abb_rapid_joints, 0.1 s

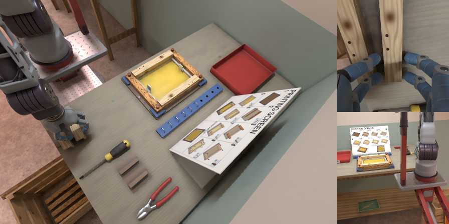R joints 15 22 131 0 27 -99, 680 -103 866, 0 0 -100, 12 99 0, 38, tips 18 -27 147, 18 27 146, -18 27 146, -18 -27 146. Torso joints 380. Base. Camera 1036 -15 1505, -27 35 -90, 65 75 10
MoveAbsJ [15.1,22.5,131.2,0.5,26.7,-98.8], vmax, fine, tool0;
g_MoveTo 38.1;
Set_thumb [18.3,-27.3,146.7];
Set_index [18.4,26.9,146.2];
Set_middle [-18.4,26.9,146.3];
Set_ring [-18.4,-27.0,146.3];
Set_torso [380.0];
Set_base [0.0,0.0,0.0];

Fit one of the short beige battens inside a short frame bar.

MoveAbsJ [15.1,23.3,131.5,0.4,25.6,-98.5], vmax, fine, tool0;
g_MoveTo 37.9;
Set_thumb [18.3,-26.8,146.8];
Set_index [18.4,26.4,146.2];
Set_middle [-18.4,26.2,146.3];
Set_ring [-18.4,-27.2,146.2];
Set_base [-0.1,0.0,0.0];
